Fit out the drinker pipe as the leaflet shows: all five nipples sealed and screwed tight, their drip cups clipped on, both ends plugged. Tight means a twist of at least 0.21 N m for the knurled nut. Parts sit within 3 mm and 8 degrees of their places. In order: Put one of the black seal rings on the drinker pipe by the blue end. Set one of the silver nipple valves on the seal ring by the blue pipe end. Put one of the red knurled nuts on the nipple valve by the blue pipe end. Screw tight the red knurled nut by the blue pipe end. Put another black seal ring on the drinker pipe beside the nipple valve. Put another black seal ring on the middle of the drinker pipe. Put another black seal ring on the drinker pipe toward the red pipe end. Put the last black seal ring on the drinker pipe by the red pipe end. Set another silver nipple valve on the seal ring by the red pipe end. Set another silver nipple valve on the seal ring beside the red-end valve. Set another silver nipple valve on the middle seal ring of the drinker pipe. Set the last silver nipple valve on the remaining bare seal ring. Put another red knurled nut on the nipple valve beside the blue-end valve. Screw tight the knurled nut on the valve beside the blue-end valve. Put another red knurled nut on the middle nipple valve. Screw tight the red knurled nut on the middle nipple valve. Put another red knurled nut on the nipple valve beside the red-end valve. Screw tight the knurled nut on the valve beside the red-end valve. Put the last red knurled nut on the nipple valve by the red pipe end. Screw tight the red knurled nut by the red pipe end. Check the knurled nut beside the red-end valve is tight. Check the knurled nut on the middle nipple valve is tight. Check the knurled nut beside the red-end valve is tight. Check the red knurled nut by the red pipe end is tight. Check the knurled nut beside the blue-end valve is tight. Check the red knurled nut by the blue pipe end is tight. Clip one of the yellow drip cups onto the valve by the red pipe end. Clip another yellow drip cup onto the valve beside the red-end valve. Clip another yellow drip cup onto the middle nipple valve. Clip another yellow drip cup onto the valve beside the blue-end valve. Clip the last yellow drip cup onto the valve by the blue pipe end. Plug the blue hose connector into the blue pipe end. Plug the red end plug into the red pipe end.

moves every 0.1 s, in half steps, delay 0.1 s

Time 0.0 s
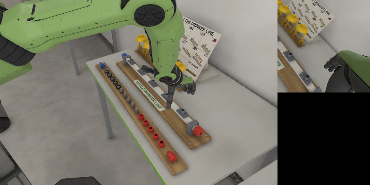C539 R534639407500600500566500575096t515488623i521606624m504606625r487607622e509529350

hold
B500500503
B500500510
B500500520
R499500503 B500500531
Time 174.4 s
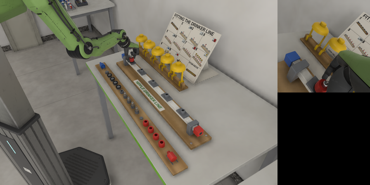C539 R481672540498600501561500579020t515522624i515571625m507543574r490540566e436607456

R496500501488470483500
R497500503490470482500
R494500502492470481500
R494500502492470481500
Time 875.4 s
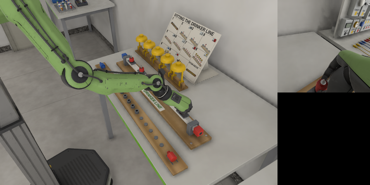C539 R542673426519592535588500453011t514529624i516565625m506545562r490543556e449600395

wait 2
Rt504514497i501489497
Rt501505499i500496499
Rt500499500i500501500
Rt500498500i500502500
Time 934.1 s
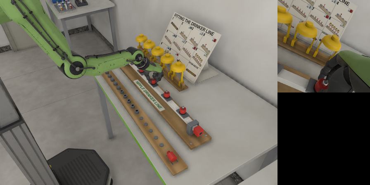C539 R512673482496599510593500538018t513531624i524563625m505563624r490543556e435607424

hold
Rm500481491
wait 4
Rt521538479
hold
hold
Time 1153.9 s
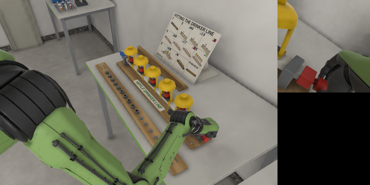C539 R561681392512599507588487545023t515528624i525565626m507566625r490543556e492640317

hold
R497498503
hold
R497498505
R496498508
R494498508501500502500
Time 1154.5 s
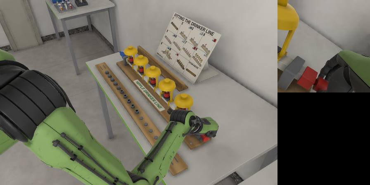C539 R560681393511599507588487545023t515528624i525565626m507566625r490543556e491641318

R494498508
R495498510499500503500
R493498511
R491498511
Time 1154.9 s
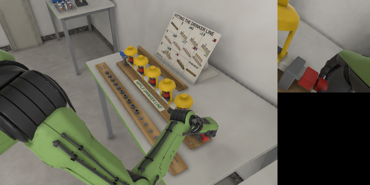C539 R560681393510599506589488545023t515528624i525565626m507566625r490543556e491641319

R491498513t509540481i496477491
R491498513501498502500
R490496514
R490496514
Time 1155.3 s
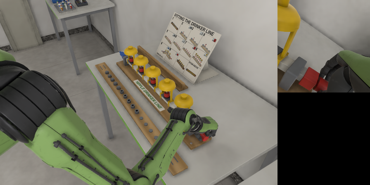C539 R560681394509599505589489545023t514528624i525565626m507566625r490543556e491641320

R490496516501500502500
hold
R491496511
hold
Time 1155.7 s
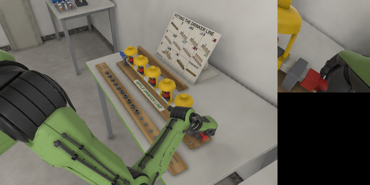C539 R560681395508600505589490545023t514528624i525565626m507566625r490543556e492641321

hold
R491496513
R490496514500498500500
hold
hold
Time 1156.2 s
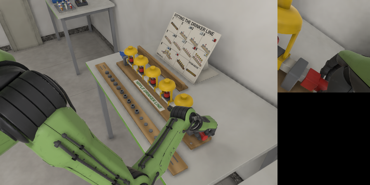C539 R560681395508600504589491545023t514528624i525565626m507566625r490543556e491641321

R492496509
R494496506503500497500
R495496504
R496496501503498497500
R499498496503500497500
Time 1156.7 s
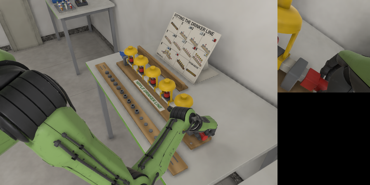C539 R560681395509599505589490545023t515528624i525565626m507566625r490543556e491641320

R500498494503500497500
hold
R501498496
hold
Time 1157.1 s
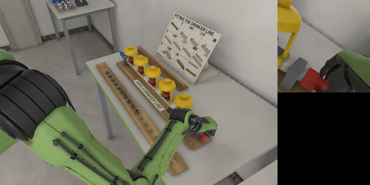C539 R560681394511599507589487545023t517528624i526565626m507566625r490543556e491641319

hold
R499498498t505531488i495482494m498486494
Rt502511497i498494498m499495498
R499498498t500499500i501501500m500501500
R499498498t500498500i501502500m501502500
Rt500497500i501503500m501503500
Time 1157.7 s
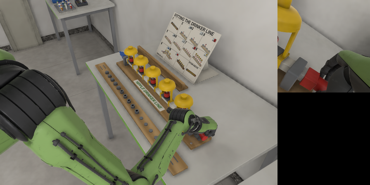C539 R560681394511599507588487545027t517526624i526567626m507567625r490543556e491641319

R500498500t500496500i500503500m500503500
Rt499489500i499511499m499511500r500498504
R499500503t499491500i498509499m499509500r500497506
Rt499494500i498506500r500498508
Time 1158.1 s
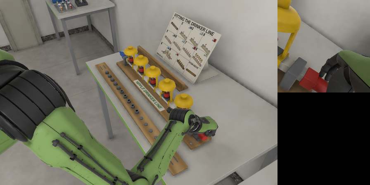C539 R560681394511599507589487545042t516518624i526575625m507575625r490541558e491641319

hold
R500496500t499497500i499503500m500503500r500500504
R497484499499500498500t499489500i500511500m500511500
R497468497501500496500t500481500i500519500m500519500
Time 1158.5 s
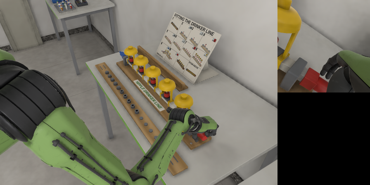C539 R560680394511599507589487545052t515513624i524580625m507580625r490540565e491641319

R496454495502500493500t500477498i500519500m499524500
R491444490504500492500i499512499
R473442479504500492500i500508499
R451444469t500497500i500505499m500502500
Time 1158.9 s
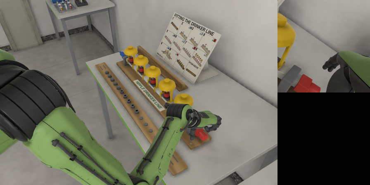C539 R558670393515598509588482545096t515490623i524602625m506606625r490540566e492640315

R433458460500498500500
R424468458499498503500
R422480457497498505500
R420482458496498508500
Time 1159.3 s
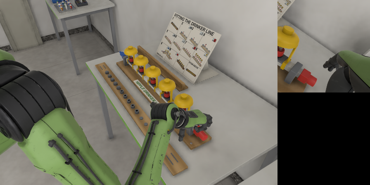C539 R545662384516598510587482545096t515488623i524605625m506607625r490540566e489640304

R420484458496498508500
R422484459496498508500
R429486461496500508500
R439488466496500508500
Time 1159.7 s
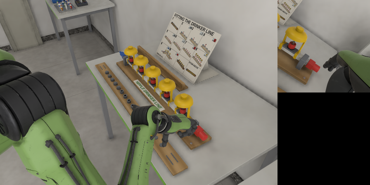C539 R529658375511599507587486547096t515488623i524605625m506606625r490540566e484639294

R451490475496500508500
R462492485
R479496492497500503500
hold
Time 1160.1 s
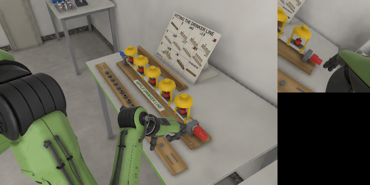C539 R520656370507600506588491547096t515488623i524605625m506606625r490540566e480639290

hold
R500500500500500500500
R498500501
hold
hold
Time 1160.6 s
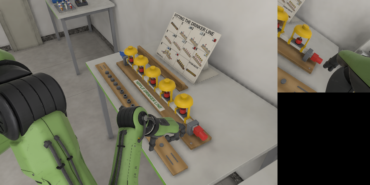C539 R519656370507600505588492547096t515488623i524605625m506606625r490540566e480639290

hold
hold
hold
hold
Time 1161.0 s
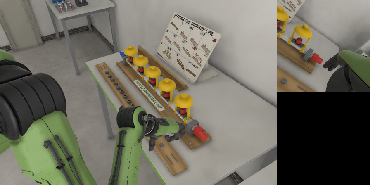C539 R519656370507600505588492547096t515488623i524605625m506606625r490540566e480640290

hold
hold
hold
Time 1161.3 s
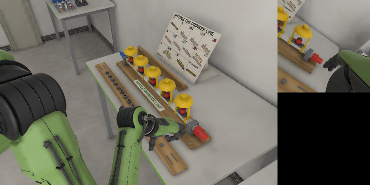C539 R519656370507600505588492547096t515488623i524605625m506606625r490540566e480640290

hold
R500500500
done
